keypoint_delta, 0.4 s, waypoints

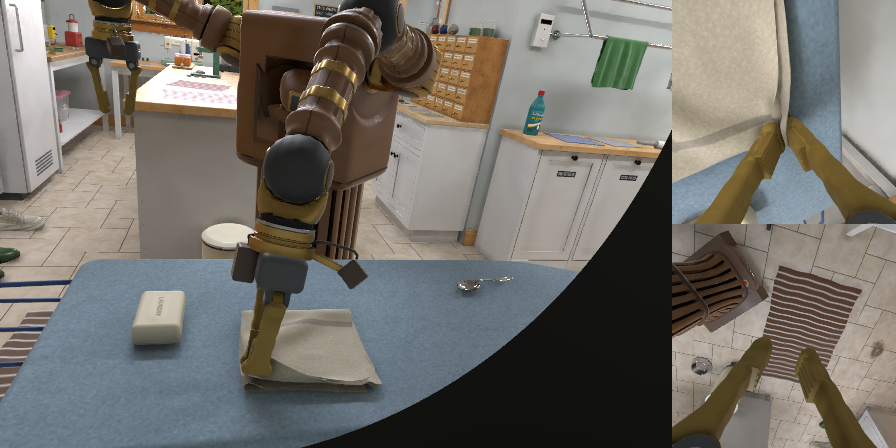R -410 169 907, 0 100 0, -98 0 -21, 25. L -47 327 398, -11 95 -30, 24 -27 -93, 2. Camera 1235, 4 37 93, 99 -12 0

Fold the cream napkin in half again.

R500500500 L500501499507492476495506526
